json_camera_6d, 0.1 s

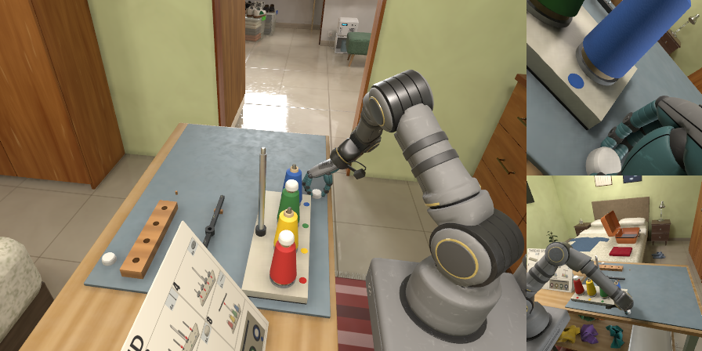R 156 51 1021, -3 81 59, -99 -9 9, 23, tips 13 20 104, 18 55 106, 3 56 105. Base. Camera 662, 3 -81 -59
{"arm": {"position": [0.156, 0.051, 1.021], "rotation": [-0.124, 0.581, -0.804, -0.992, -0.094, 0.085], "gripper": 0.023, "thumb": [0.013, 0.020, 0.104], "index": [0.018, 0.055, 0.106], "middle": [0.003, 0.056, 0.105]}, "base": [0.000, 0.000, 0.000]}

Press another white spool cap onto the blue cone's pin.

{"arm": {"position": [0.156, 0.050, 1.021], "rotation": [-0.124, 0.581, -0.804, -0.992, -0.094, 0.085], "gripper": 0.008, "thumb": [0.014, 0.034, 0.101], "index": [0.017, 0.045, 0.103], "middle": [0.004, 0.051, 0.104]}, "base": [0.000, 0.000, 0.000]}
